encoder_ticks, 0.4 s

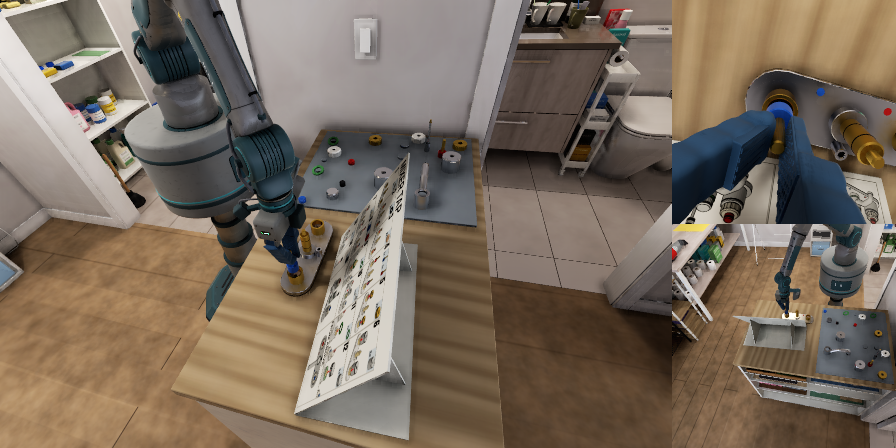R joints 41 45 102 0 33 -38, 452 -364 98, 0 0 -100, 4 100 0, 9. Torso joints 305. Base. Camera 694 -761 615, -23 68 -70, 97 24 -8
2512,2562,3204,2046,2426,1615,9,305,0,0,2048

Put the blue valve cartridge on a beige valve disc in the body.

2510,2567,3203,2046,2421,1617,6,305,0,0,2048
